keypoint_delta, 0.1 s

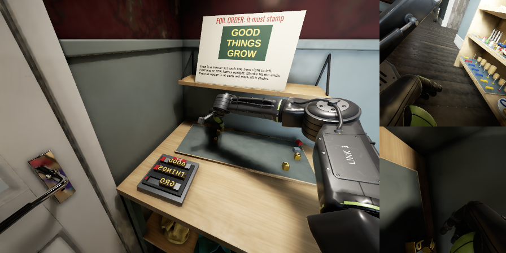R 154 373 659, 41 87 27, -36 -12 92, 21, tips 15 21 124, 15 72 126, 7 43 74, -10 40 66, -22 39 59. L -307 897 -332, -18 56 -81, -96 7 26, 96, tips 15 12 123, 21 -106 124, 4 -106 125, -13 -107 122, -28 -104 102. Base. Head -26 31. Camera 1298, 0 51 86, 100 0 0

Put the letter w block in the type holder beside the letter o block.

R515510518505498508497496514t500500500i500501500m500500500r500500500l500500500 L500500500500500500500500500 B500500500
